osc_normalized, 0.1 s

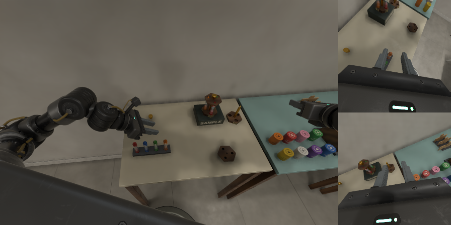R 594 -349 356, 83 12 -54, 14 -99 0, 36. L 427 165 241, 40 -61 -68, -80 -60 6, 36. Base. Head 15 51. Camera 124 19 754, 61 16 -78, 25 -97 0

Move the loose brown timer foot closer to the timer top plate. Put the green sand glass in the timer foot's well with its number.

[0.070, 0.052, -0.114, -0.012, 0.041, 0.016, 0.35, -0.018, 0.029, -0.130, 0.065, 0.034, 0.072, 0.34, 0.000, 0.000, 0.000, 0.000, 0.000]
